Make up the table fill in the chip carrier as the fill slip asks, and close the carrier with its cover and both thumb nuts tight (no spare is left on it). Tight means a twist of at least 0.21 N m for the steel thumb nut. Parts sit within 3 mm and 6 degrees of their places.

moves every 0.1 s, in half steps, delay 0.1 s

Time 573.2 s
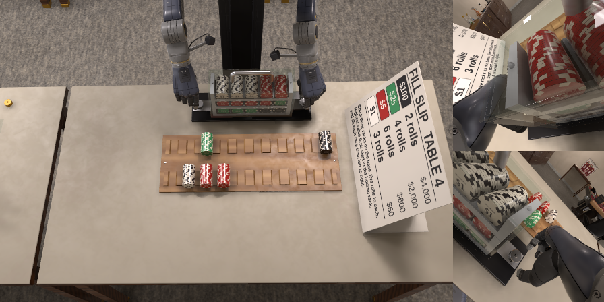C565 R461811445500600500521500402028t515517625i515576625m506544575r490540566l479539560e448758547 L553817443500600500479500598012t515472624i515435625m506456565r490460558l479460553e561756545

L500500500500512500500m500499498l500499499
L500500500500512500500m500499498r499499499l500499499
L500500500500512500500
L498500500500512500500
L498500500500512500500r500498499l500499500
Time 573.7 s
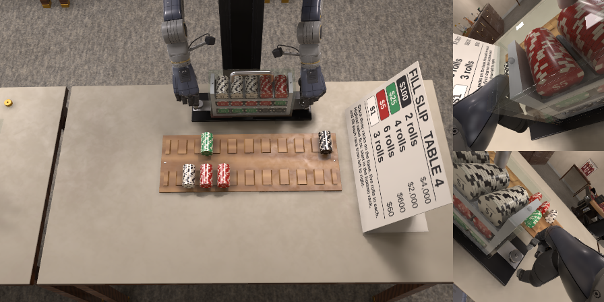C565 R461811445500600500521500402028t515517625i515576625m506544575r490540566l479539560e448758547 L553817443500600500490500599012t518472624i515435625m506455563r490459556l478459551e567756545

L498500500500512500500
L498500500500512500500
L498498500500510502500t498468487
L498500500500508502500
L496500500498506500500
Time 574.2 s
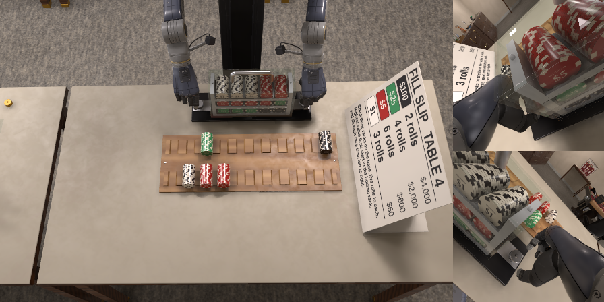C565 R461811445500600500521500402028t515517625i515576625m506544575r490540566l479539560e448758547 L553817443500600500499500600012t519472624i515435625m506455562r490457556l478458551e572755544

hold
L498500500500504500500
L498498500500506500500
L498498500500506500500t496468486i506534484
hold
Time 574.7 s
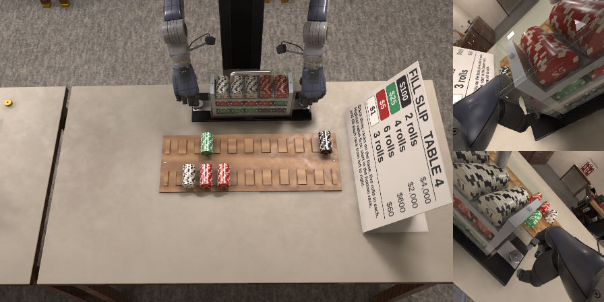C565 R461811445500600500521500402028t515517625i515576625m506544575r490540566l479539560e448758547 L553817443500600500502500600012t519472624i515435625m506455562r490457556l478458551e574755544

L498500500500504500500
L498500500500506500500
L498498500500506500500
L498498500500506500500t495469487
L496498500500506500500
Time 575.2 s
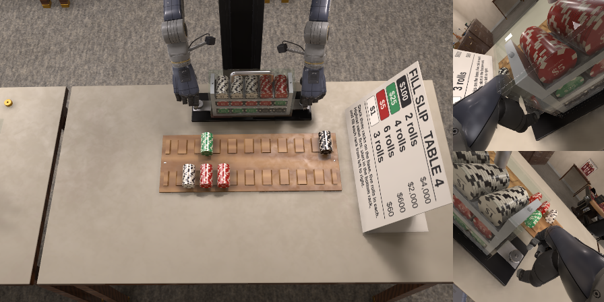C565 R461811445500600500521500402028t515517625i515576625m506544575r490540566l479539560e448758547 L553817443500600500505500600012t519472624i516435625m506455562r490457556l478458551e576754543

L496500500500506500500
hold
L498498500500506500500
Lt494468486
L498500500500506500500
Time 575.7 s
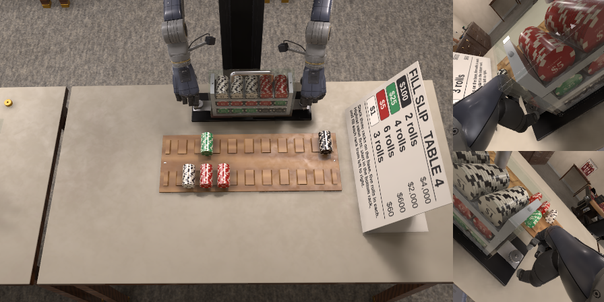C565 R461811445500600500521500402028t515517625i515576625m506544575r490540566l479539560e448758547 L553817443500600500509500600012t519472624i516435625m506455562r490457556l478458551e578754543

L498498500500506500500
L498498500500506500500
L498500500500506500500
L498498500500506500500
L498498500500506500500t493468486
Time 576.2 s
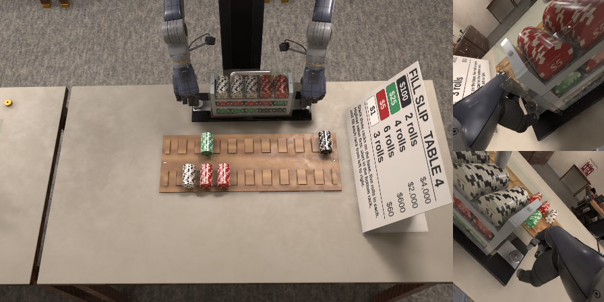C565 R461811445500600500521500402028t515517625i515576625m506544575r490540566l479539560e448758547 L553817443500600500513500599012t518472624i516435625m506455562r490457556l478458551e580754542

L498498500500506500500
L500500500500498500500
hold
hold
hold
